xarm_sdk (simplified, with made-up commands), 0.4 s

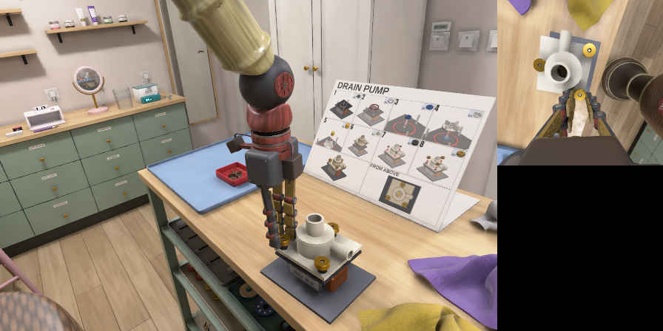R 531 -19 98, 1 0 -100, -97 -26 -1, 22. Camera 209 -385 466, 54 73 -42, 77 -63 -11
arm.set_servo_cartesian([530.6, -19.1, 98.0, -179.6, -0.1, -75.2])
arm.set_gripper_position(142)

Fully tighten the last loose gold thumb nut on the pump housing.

arm.set_servo_cartesian([529.2, -20.4, 98.6, -179.6, -0.2, -67.5])
arm.set_gripper_position(208)
